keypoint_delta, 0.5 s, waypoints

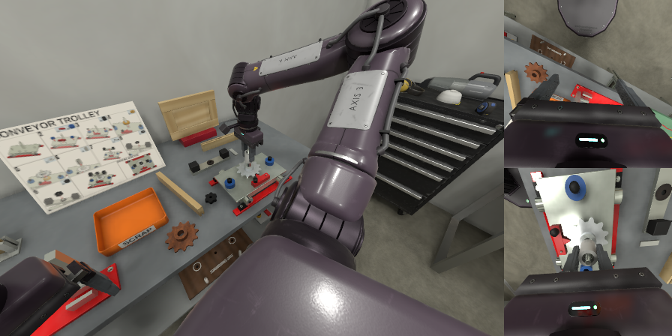R -13 407 511, 0 100 0, -63 0 78, 31. L -249 315 12, 0 100 0, -46 0 -89, 110. Camera 538, 0 68 74, 100 0 0

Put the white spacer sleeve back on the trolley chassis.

R500518499481499525520499476 L500500500500500500500500500
